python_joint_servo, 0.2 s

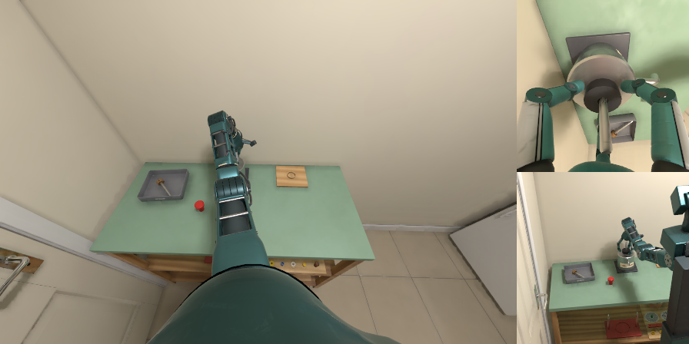R joints -8 59 54 -21 -86 -133, 688 69 143, -2 15 -99, -76 64 11, 63, tips 0 -41 152, 34 20 152, -35 20 152. Torso joints 661. Base. Camera 108 -7 714, 66 -6 -75, -9 -100 0
arm.servo_j([-0.142, 1.026, 0.945, -0.370, -1.500, -2.329])
arm.gripper.move(0.063)
arm.move_thumb(0.000, -0.041, 0.152)
arm.move_index(0.034, 0.020, 0.152)
arm.move_middle(-0.035, 0.020, 0.152)
torso.move(0.661)
base.move(0.000, 0.000, 0.000)

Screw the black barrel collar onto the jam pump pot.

arm.servo_j([-0.096, 1.012, 0.976, -0.096, -1.397, -2.799])
arm.gripper.move(0.057)
arm.move_thumb(0.000, -0.040, 0.153)
arm.move_index(0.030, 0.017, 0.153)
arm.move_middle(-0.029, 0.017, 0.152)
